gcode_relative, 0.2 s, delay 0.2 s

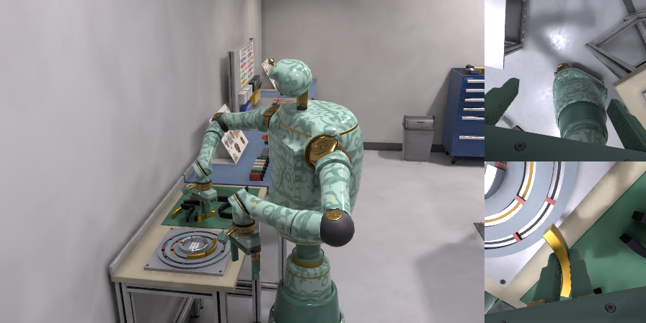R 355 -268 927, 0 0 -100, 48 -88 0, 12. L 337 297 1024, 0 0 -100, 27 -96 0, 110. Base. Camera 634 1437 1804, -24 -91 -35, -96 26 -3

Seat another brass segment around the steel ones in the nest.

T1 G91 G1 X29.7 Y23.4 Z0.4 A-0.2 B0.5 C-6.6 S0.3
